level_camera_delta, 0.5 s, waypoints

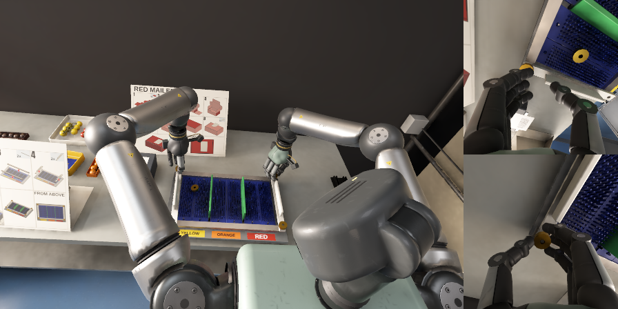R 266 762 716, 1 100 -7, -85 -3 -52, 24, tips 0 -19 145, 23 12 146, 0 22 148, -23 12 146. L -128 718 682, -2 100 -3, 36 -2 -93, 34, tips 0 25 145, 23 -20 146, 0 -27 147, -23 -20 146. Base. Camera 806, 7 68 73, 99 -11 0

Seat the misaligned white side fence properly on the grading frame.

R500500500500500500485t500503499i500500500m500491498r500500500 L503500437503606497498t500501500i500498501m500503500r500496500 B500500500
